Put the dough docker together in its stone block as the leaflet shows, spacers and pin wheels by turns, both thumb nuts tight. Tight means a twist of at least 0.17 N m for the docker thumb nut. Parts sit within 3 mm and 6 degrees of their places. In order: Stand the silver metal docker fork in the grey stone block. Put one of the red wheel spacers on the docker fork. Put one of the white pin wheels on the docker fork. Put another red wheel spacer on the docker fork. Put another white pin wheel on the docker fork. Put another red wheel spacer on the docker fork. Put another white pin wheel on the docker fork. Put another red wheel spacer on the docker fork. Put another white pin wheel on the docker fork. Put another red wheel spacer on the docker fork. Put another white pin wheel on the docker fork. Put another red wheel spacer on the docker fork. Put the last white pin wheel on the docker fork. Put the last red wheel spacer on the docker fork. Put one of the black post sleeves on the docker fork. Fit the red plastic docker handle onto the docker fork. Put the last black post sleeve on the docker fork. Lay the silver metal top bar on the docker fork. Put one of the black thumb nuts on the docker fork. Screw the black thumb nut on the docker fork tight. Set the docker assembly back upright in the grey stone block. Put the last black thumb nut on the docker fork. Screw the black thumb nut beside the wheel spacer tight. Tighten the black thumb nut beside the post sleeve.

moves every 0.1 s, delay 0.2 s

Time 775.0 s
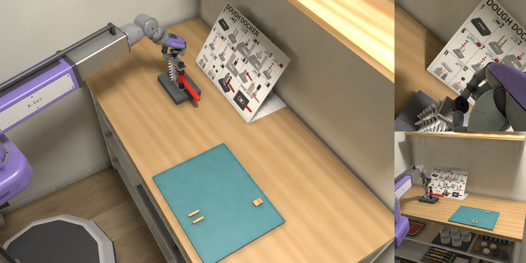C552 R474759543500600502586499550003t517530604i518565605m507532572r492530566l483531559e434710507

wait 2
R500500499
R500500500t500502498i501494497
R500500500
R499500499
R499501499
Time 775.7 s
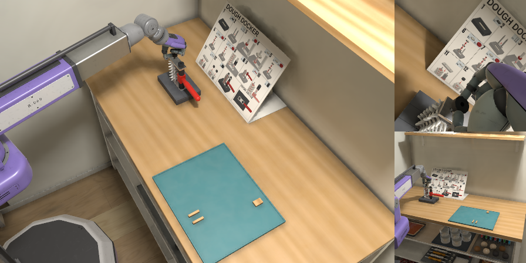C552 R474760543500600502586499550003t517530604i518565605m507532572r492530566l483531559e434711508

hold
R500500499
hold
hold
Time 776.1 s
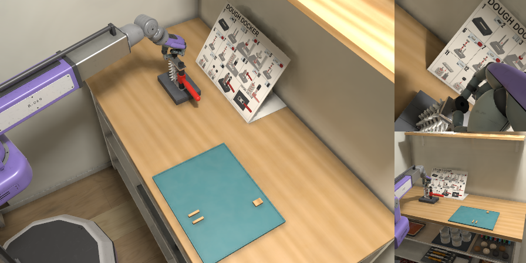C552 R474760543500600502586499550003t517530604i518565605m507532572r492530566l483531559e434711508

hold
R499500499
hold
R500501499
hold
R500501498
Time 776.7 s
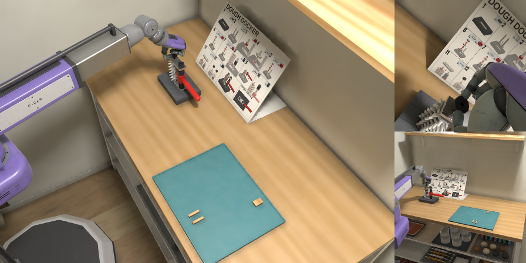C552 R474761543500600502586499550003t517530604i518565605m507532572r492530566l483531559e434711508

hold
R500501499
hold
R500501499
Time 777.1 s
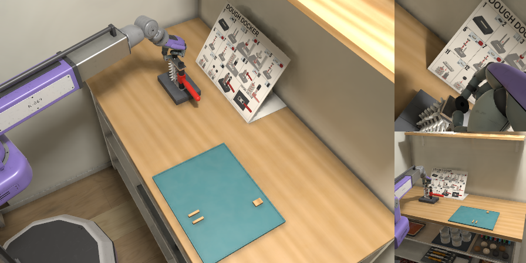C552 R474761543500600502586499550003t517530604i518565605m507532572r492530566l483531559e434712508

hold
hold
R500500499500504500500
R500500499500508500500
R500500499500513500500
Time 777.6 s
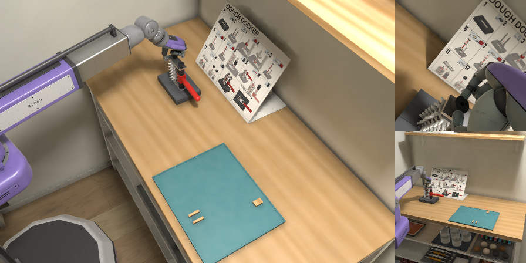C552 R474762543500600502586499550003t518530604i518565605m507532572r492530566l483531559e434712508

R500500499500517500500
R500500499500520499500
R500500499500520499500
R499500499500520500500
